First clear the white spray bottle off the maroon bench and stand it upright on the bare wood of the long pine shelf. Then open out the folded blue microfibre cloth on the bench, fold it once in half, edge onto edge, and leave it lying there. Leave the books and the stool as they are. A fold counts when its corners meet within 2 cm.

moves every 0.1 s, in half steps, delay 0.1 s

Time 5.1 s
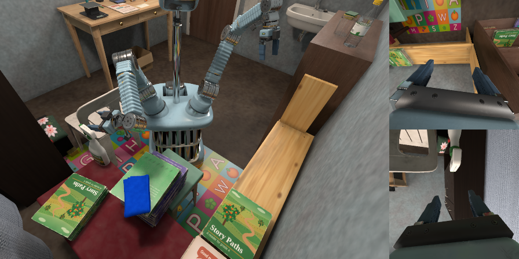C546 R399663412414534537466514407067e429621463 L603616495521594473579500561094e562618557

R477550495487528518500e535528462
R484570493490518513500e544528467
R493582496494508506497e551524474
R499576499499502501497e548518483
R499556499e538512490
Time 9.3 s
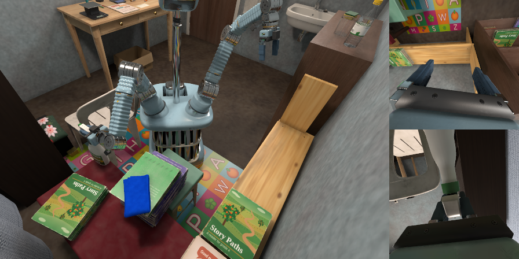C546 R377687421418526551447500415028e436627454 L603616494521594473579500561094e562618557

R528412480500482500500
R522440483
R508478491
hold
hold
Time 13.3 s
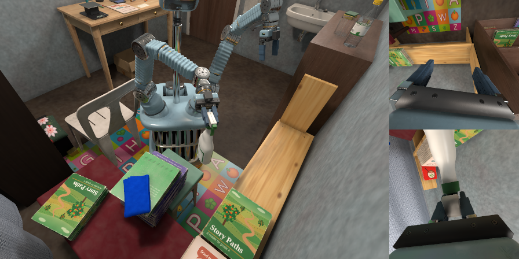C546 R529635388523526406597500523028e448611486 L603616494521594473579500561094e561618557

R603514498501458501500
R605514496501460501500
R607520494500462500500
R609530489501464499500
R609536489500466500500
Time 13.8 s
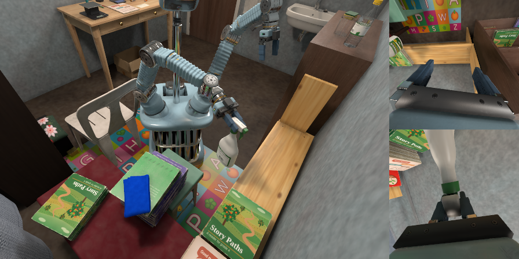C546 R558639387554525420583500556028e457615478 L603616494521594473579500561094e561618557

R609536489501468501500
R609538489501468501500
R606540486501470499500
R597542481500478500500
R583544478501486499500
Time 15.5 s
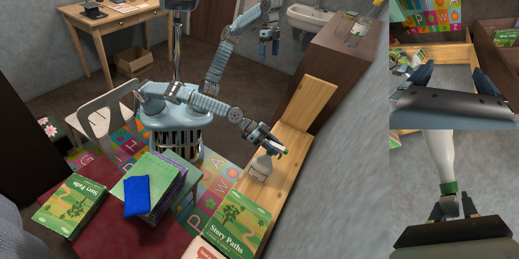C546 R600660379577525441561500579044e486651454 L603616494521594473579500561094e561618557

hold
hold
hold
hold
hold
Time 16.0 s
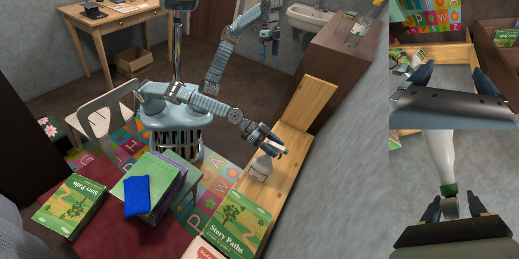C546 R600660379577526441561500579060e486651454 L603616494521594473579500561094e561618557

R496502499
hold
hold
hold
R480494514
R459486530
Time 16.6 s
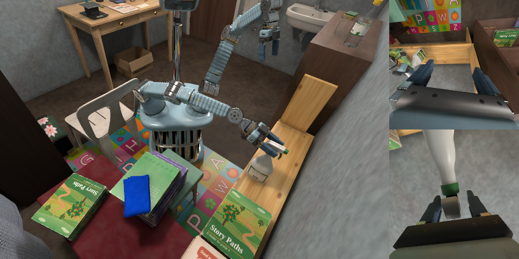C546 R600660379577526441561500579060e485651454 L603616494521594473579500561094e561618557

R438474546
R421476549503500503500
R400482536507506507500
R387496515513512513497
R384510495517516517500
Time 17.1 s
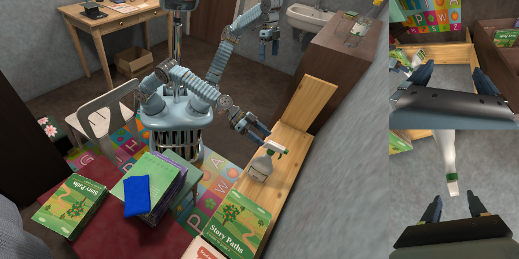C546 R584654389576528441562499579060e473628468 L603616495521594473579500561094e561618557

R383516485520516520500
R384518481521516521500
R382518480521516521500
R382518480521518521500
R382516480521518521500
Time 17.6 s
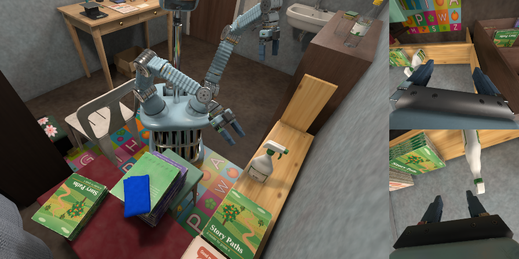C546 R554656387561548437573498568057e450620466 L603616494521594473579500561094e561618557

R384516478521518521497
R384520478523518520500e455498498
R385526474524516518500
R387532473527516515496
R388534471528516514500
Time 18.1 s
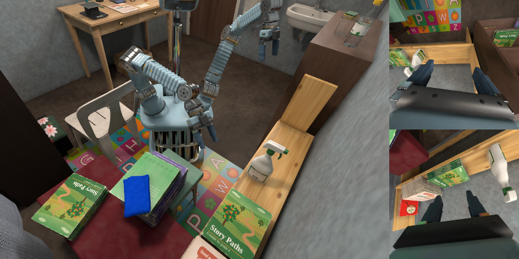C546 R524661382541568440583499555057e436619466 L603616494521594473579500561094e562618557

R389536473527514513500
R388538471527514513500
R389536473526514514500
R392536473526516514500
R389536473527516513497
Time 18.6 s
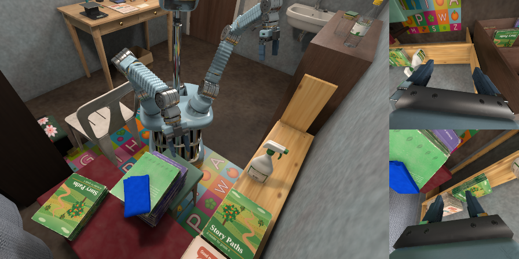C546 R495669376525585453590497543053e428621463 L603616494521594473579500561094e562618557

R391536474527516513500
R389538473527516513500
R395538470524514513500
R399542463523514511500
R413548454520512508500
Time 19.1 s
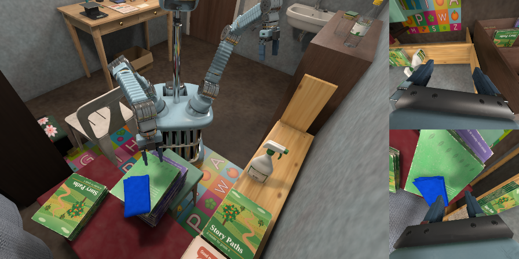C546 R467677369510595472595499530050e425626456 L603616494521594473579500561094e562618557

R432552450514508506500
R449546455509506503500
R464532468504506501500
R481518482
R494508492501500501500
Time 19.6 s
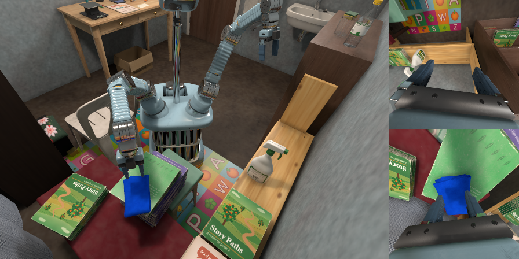C546 R450688359505598483598499522050e425637445 L603616494521594473579500561094e562618557

hold
hold
hold
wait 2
R501504499
hold
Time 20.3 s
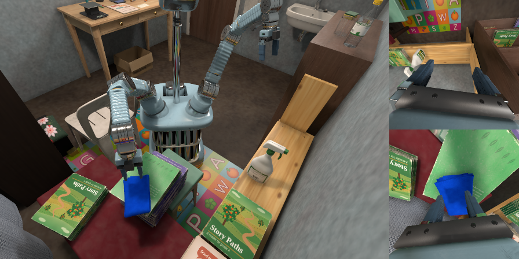C546 R450688358504599483598500522050e425638444 L603616494521594473579500561094e562618557

R500504497
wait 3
R501516496
R503528494
R503536494
R503534494
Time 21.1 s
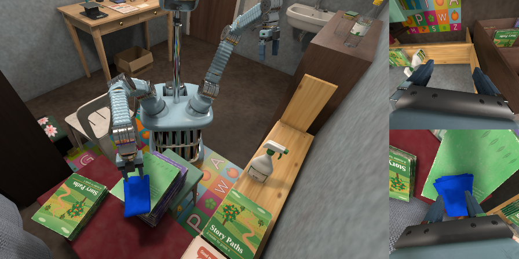C546 R450691358504599483598500522050e426639443 L603616494521594473579500561094e562618557

R501534493500498500500
R503534491
R504532493
R503530494
R500520497
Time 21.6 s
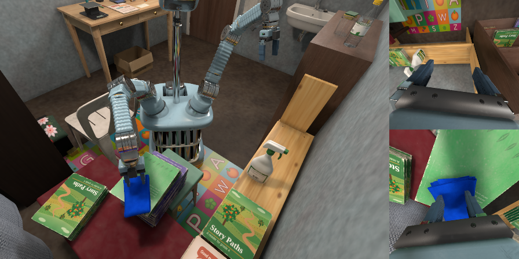C546 R451699357504599483597500523050e426641442 L603616494521594473579500561094e562618557

hold
R500504497
R500506497500498500490
hold
hold
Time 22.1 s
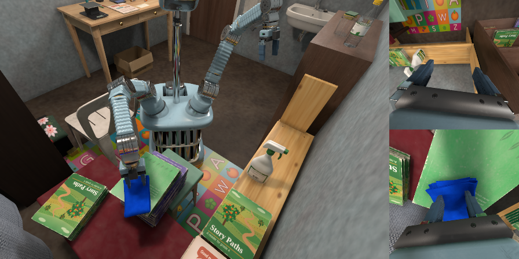C546 R452701356504599483597500523049e425641441 L603616494521594473579500561094e562618557

R497504497500500500497
hold
hold
R499504499500500500491
hold
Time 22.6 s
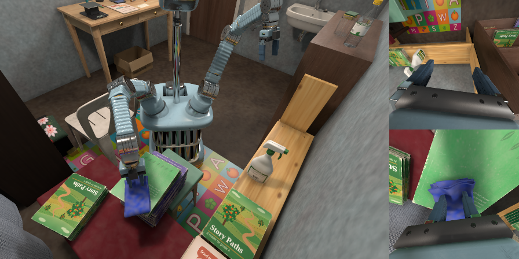C546 R452701356504599483597500524038e425641441 L603616494521594473579500561094e562618557

hold
hold
R500506497501500499490
hold
hold
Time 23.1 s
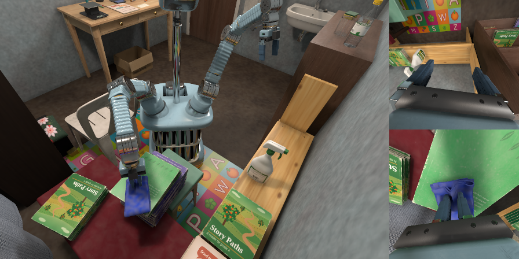C546 R452701356504599483597500524020e425641441 L603616494521594473579500561094e562618557

hold
R499504499500500500490
hold
hold
hold
R500506497500500500495
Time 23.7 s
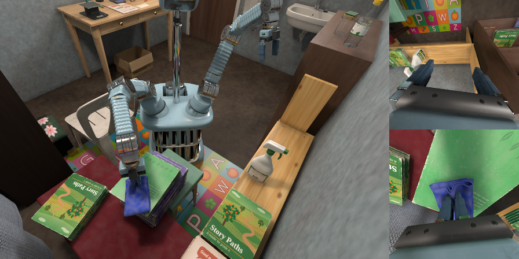C546 R452700356504599483597500524011e425641441 L603616494521594473579500561094e562618557

R500506497500500500495
R499506499
hold
hold
hold
R489486500
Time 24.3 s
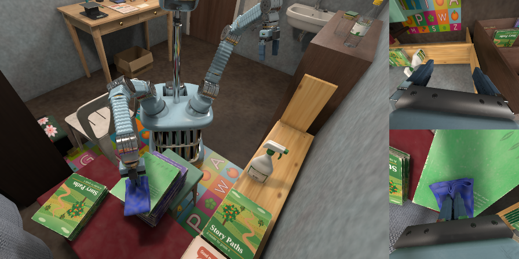C546 R452700356504598483597500524008e425641441 L603616494521594473579500561094e562618557

R479460502
R477434489
R483418469497500500500
R495420448490500499500
R507434431479500499500
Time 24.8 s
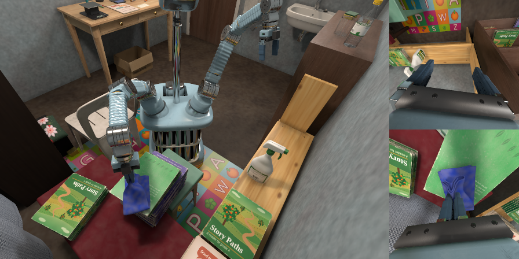C546 R447685353505598482597500524008e427642440 L603616494521594473579500561094e562618557

R516460424470500499500
R522486421466500497500
R521522422470500496500
R521550428477500497500
R518556442484500499500
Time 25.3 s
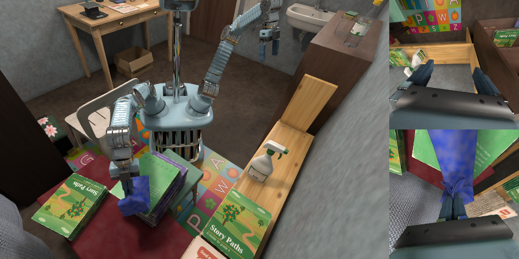C546 R452681335507591459597503523008e437652434 L603616494521594473579500561094e562618557

R512542459490500499532
R505522477
R501512487
hold
hold
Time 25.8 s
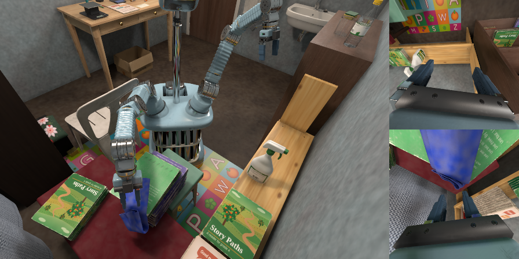C546 R454687328507588454597504523040e439659430 L603616494521594473579500561094e561618557

hold
hold
hold
hold
hold
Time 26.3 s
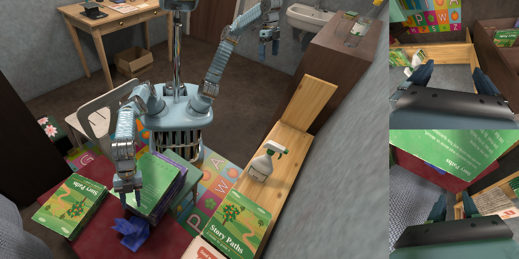C546 R454688328507588454597504523040e439659430 L603616494521594473579500561094e561618557

hold
R497484500499500499503
R496464510500500500507
R493458533507500501500
R489468554517500503509
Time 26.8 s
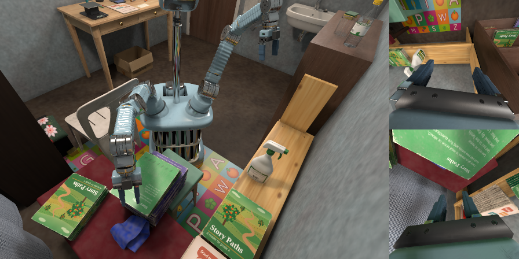C546 R454682330507588454597504523040e439657431 L603616494521594473579500561094e562618557

R486480568525502505500
R485498572531502505510
R484522576533500504500
R481540579533500504500e455452531
R485550575528500503500
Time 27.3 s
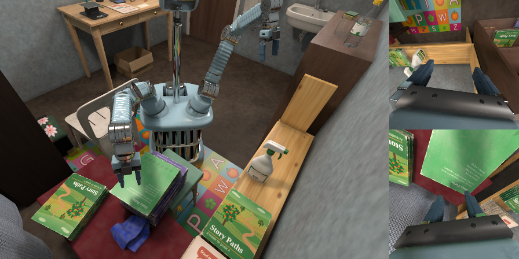C546 R450681349504597475597502523050e434646437 L603616494521594473579500561094e562618557

R486554562524500501500
R488548547518500501500
R490536533513500501500
R494520517
hold
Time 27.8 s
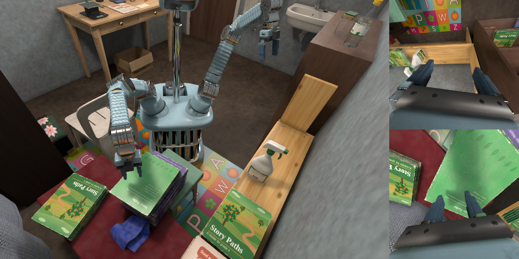C546 R448691362502600491597500523050e425639443 L603616494521594473579500561094e562618557

hold
hold
R493504499503506497500
R487502499504514493500
R480502500507522490500
R476500502507528487497
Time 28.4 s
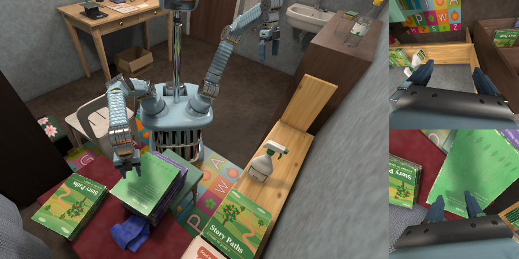C546 R447691362503600492598499520050e424639443 L603616494521594473579500561094e562618557

R472500500508532486500
R470498502510534484500
R469500500510536484500
R472500500510534484500
R470500499510534484500
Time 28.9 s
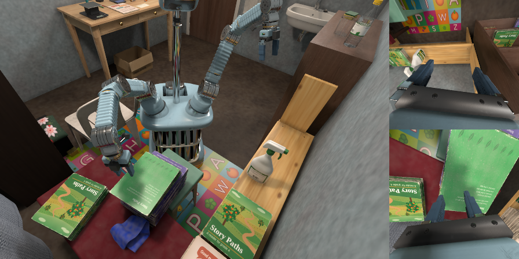C546 R440690363515599497598485489047e419641443 L603616494521594473579500561094e562618557

R470498499510534484497
R469498500508536486500
R470498499508536486500
R470500499510534484500
R470498499508534483500
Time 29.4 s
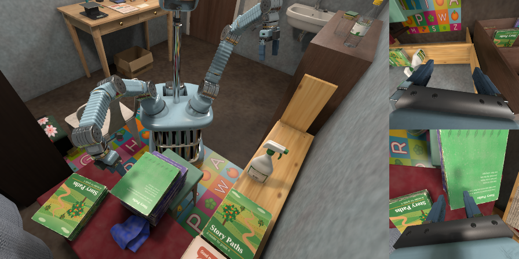C546 R433689364528596498587474458044e413642443 L603616494521594473579500561094e562618557

R470498499507534484500
R470500496508534486496
R473504493510534484500
R474506489510536484500
R479508485510536484500
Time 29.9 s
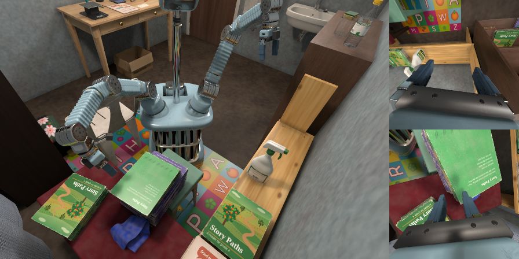C546 R425688364540592494565467432040e407643445 L603616494521594473579500561094e562618557

R480512480508534483500
R481516476508534483500
R481518473508534486500
R484520470508534486500
R484522470510534484500
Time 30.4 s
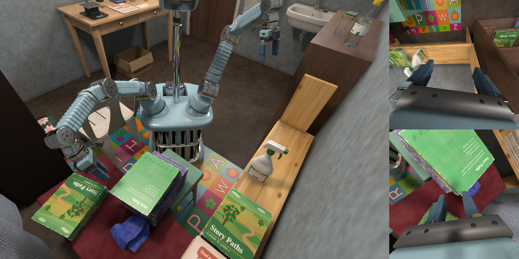C546 R420690359549586487536466413040e403646444 L603616494521594473579500561094e562618557

R486522469508534483500
R484522468507536484500
R483522469508536486500
R484520470508534486500
R483520469510534484500
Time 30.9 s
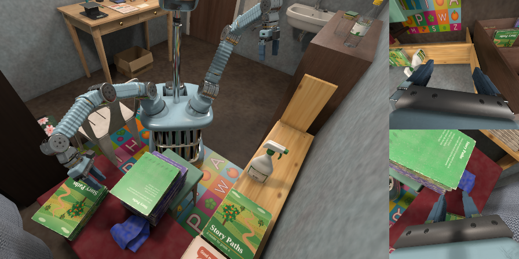C546 R417695352555580477502471404040e401651442 L603616494521594473579500561094e562618557

R483522466508534483500
R483524466507536484500
R484524468508536486500
R484528468510534484500
R488536466510534484500
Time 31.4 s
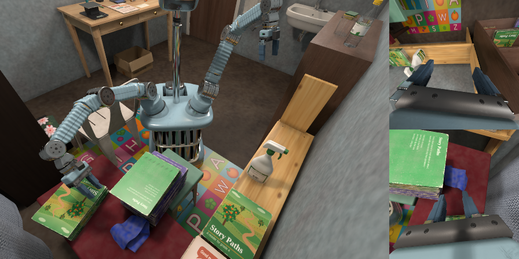C546 R413700344557574465468480407040e399655441 L603616494521594473579500561094e562618557

R497554460507536484500
R505570458508534486500
R510584456508532486500
R514582457507530487500
R511568466504526490500
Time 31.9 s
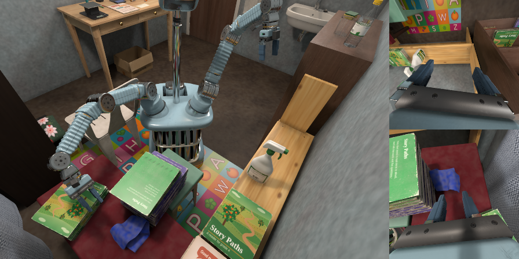C546 R413714335555570454440494420040e399663438 L603616494521594473579500561094e562618557

R508550474504518493500
R503528486
R501512493
hold
hold
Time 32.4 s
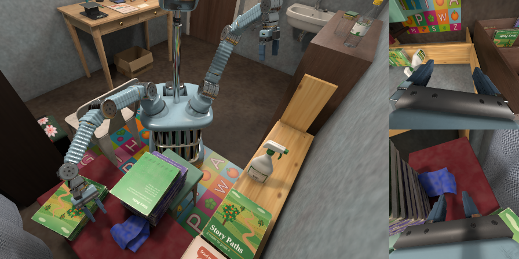C546 R414724330552568449430500429040e400668435 L603616494521594473579500561094e562618557

hold
hold
hold
R499506499
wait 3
R517518489499498499505
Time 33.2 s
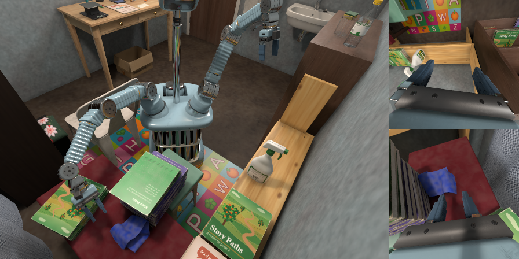C546 R414724330552568449430500428040e400668435 L603616494521594473579500561094e562618557

R535532479499496499512
R555548470499494499500
R562554466499494499504
R558554467499494499500
R544548473499494499500
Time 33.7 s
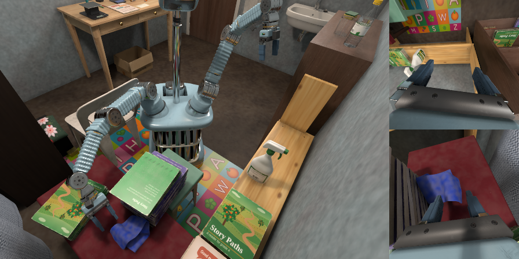C546 R426734324555567451433500425056e405677430 L603616494521594473579500561094e562618557

R527542481
R514540489
R508538491
R507540493
R504538493
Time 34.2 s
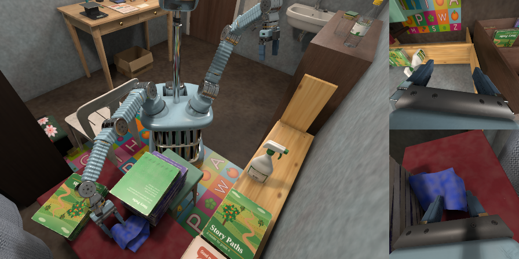C546 R432743322556567451435500424056e412690427 L603616494521594473579500561094e562618558

R503534494
R503524494
hold
hold
R499508496501500499490
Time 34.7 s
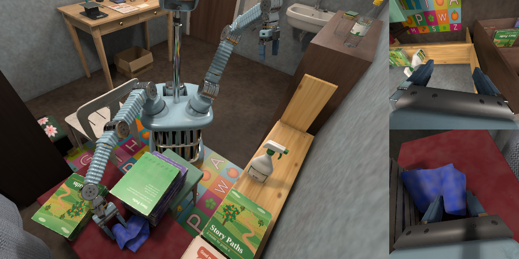C546 R433748321556567451435499424056e413695426 L603616494521594473579500561094e562618557

hold
hold
R497508494500500503497
hold
hold
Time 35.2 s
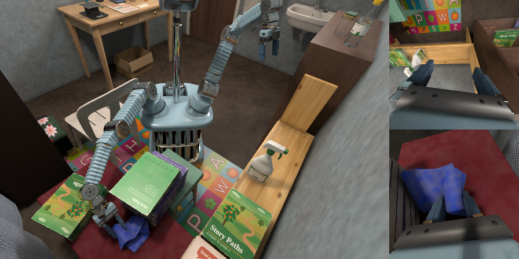C546 R433748321556567451435500424043e413695426 L603616494521594473579500561094e562618557

R497508494500500500500
R497508494500500500490
hold
hold
hold
R497508494501500501490
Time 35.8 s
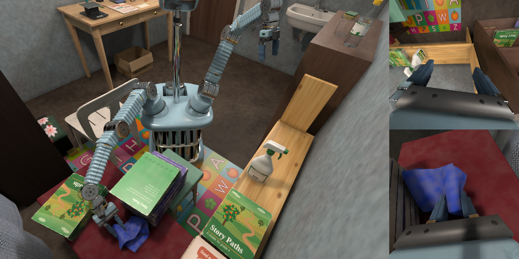C546 R433748322557566451435500424033e413695426 L603616494521594473579500561094e562618557

hold
R499508493500500500497
hold
R497508494500500500490
hold
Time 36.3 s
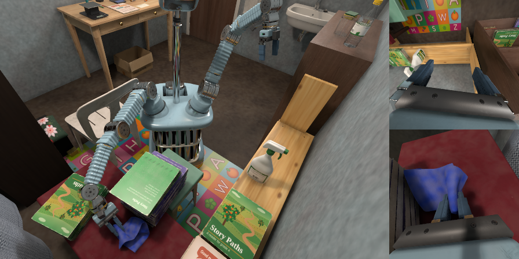C546 R433748321557566451435500424021e413696426 L603616494521594473579500561094e562618557

hold
hold
R497508494501500501494
R497508494501500501494
R499508493500500500495
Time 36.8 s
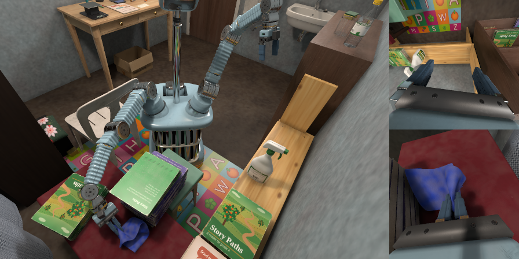C546 R433748321557567452435500424010e413696426 L603616494521594473579500561094e562618557

R497508494500500500495
R499508496500500500495
hold
hold
hold
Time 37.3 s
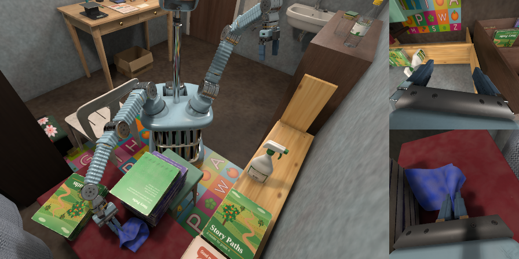C546 R433748321557566451435500424010e413695426 L603616494521594473579500561094e562618557

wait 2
R493486496500500500500
R486462497499502499500
R480442500497502497500
R477438503499502496500
R472430509497502494500
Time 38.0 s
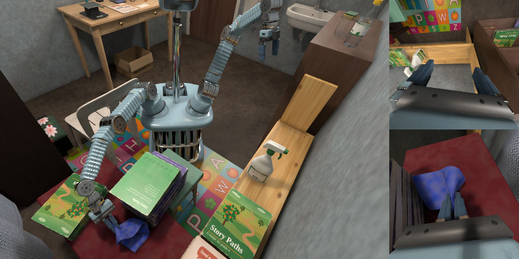C546 R430739322557565449434499425010e410687427 L603616494521594473579500561094e562618557

R468420513496502496500
R463410517496502496500
R461406520497502494500
R459406524497504494500
R461404526497504494500
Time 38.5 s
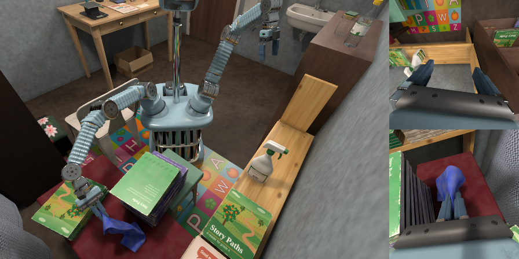C546 R422716327558560445432500427010e402669434 L603616494521594473579500561094e562618557

R463406531497504497500
R468406536499504499500e479424552
R471406538500504500500
R469408540501504499500
R469406540501504499500
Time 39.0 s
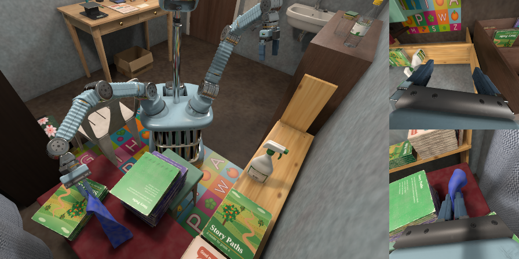C546 R413690336557558442429499430010e396650446 L603616494521594473579500561094e562618557

R471408541501504501500
R478412548504502504500
R483416560507500507500
R489420565509498508500
R492424571511498511500
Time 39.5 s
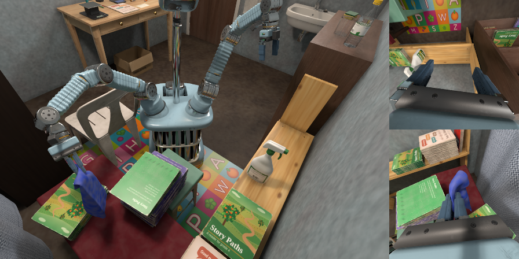C546 R408666350553562442427499432010e396636458 L603616494521594473579500561094e562618557

R496426575514496511500
R496434578517492514500
R498456576519486518500
R498478574520482522500
R498492568520482522500
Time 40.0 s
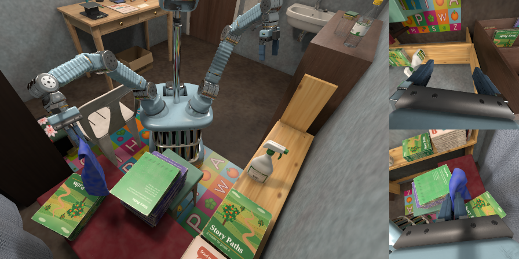C546 R407649371548575455432499427010e400625469 L603616494521594473579500561094e562618557

R498498559517482520500
R499500544514484514500
R499502530511488511500
hold
hold
